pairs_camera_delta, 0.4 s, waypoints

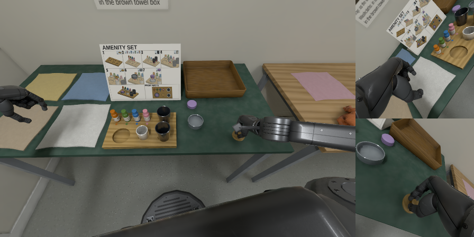R 280 65 619, -1 60 80, 4 -80 60, 7, tips 15 29 124, 24 48 125, 6 55 125, -10 42 56, -22 42 51. L -498 -18 472, 0 60 80, -38 74 -55, 27, tips 15 -18 124, 16 -76 125, 6 -43 74, -10 -40 66, -21 -39 60. Base. Head -12 52. Camera 592, 0 -60 -80

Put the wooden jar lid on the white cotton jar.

R: position x=-9 y=-6 z=-8 rotation rx=+0.0 ry=-0.3 rz=-0.4 grip=-7 thumb thumb_x=-1 thumb_y=+9 thumb_z=-2 index index_x=-1 index_y=-3 index_z=-1 middle middle_x=+0 middle_y=-6 middle_z=-3 ring ring_x=+0 ring_y=+1 ring_z=-1 little little_x=+0 little_y=+0 little_z=+0 | L: position x=+0 y=+0 z=+0 rotation rx=-0.1 ry=+0.1 rz=+0.0 grip=-1 thumb thumb_x=+0 thumb_y=+0 thumb_z=+0 middle middle_x=+0 middle_y=+0 middle_z=+0 ring ring_x=+0 ring_y=+0 ring_z=+0 little little_x=+0 little_y=+0 little_z=+0 | base forward=+0 left=+0 turn_left=+0.0
